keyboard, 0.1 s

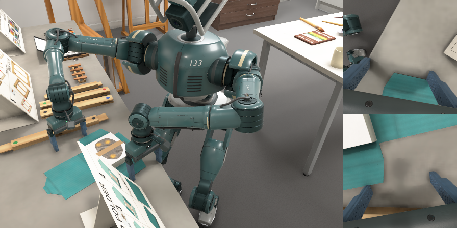R -367 747 837, -2 100 2, -71 0 -70, 104. L -82 747 703, 2 100 -2, -71 0 -70, 104. Base. Camera 761, 0 60 80, 100 0 0

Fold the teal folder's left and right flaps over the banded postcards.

R> r2 L> r2
